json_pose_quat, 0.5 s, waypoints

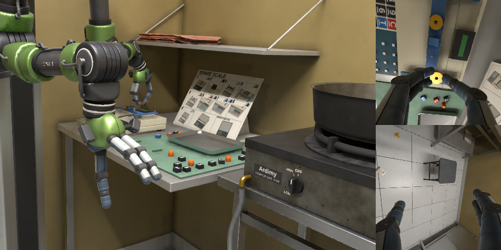R 335 -398 148, 48 -34 -81, 66 -47 59, 126, tips 0 -75 146, 12 74 147, -12 74 147. L 143 673 131, 1 0 -100, 65 76 1, 14, tips 0 15 145, 12 -15 146, -12 -18 146. Base. Camera 498 -1076 423, -8 97 -21, 99 9 5
{"right": {"position": [0.335, -0.398, 0.148], "rotation": [0.273, 0.845, 0.438, 0.142], "gripper": 0.126, "thumb": [0.000, -0.075, 0.146], "index": [0.012, 0.074, 0.147], "middle": [-0.012, 0.074, 0.147]}, "left": {"position": [0.143, 0.673, 0.131], "rotation": [0.004, 0.349, 0.937, 0.003], "gripper": 0.014, "thumb": [0.000, 0.015, 0.145], "index": [0.012, -0.015, 0.146], "middle": [-0.012, -0.018, 0.146]}, "base": [0.000, 0.000, 0.000]}

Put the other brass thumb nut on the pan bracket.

{"right": {"position": [0.336, -0.397, 0.148], "rotation": [0.271, 0.843, 0.442, 0.142]}, "left": {"position": [0.110, 0.681, 0.117], "rotation": [0.000, 0.261, 0.965, 0.001], "gripper": 0.000, "thumb": [0.000, 0.010, 0.143], "index": [0.012, -0.011, 0.144], "middle": [-0.012, -0.012, 0.144]}}
